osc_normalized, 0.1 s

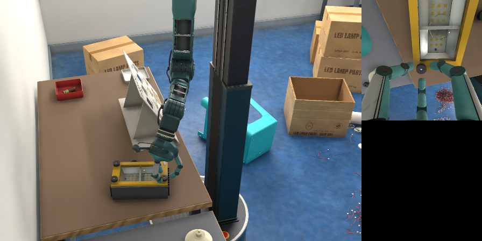R 251 381 105, 0 0 -100, -69 -72 0, 40, tips 0 -28 152, 24 14 152, -24 14 152. Base. Camera 463 1443 1117, -20 -79 -58, -97 25 0

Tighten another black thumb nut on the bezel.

[-0.001, 0.000, -0.016, 0.000, 0.000, 0.000, 0.46, 0.000, 0.000, 0.000, 0.000, 0.000, 0.000, 0.000, 0.000, 0.000, 0.000, 0.000, 0.000]
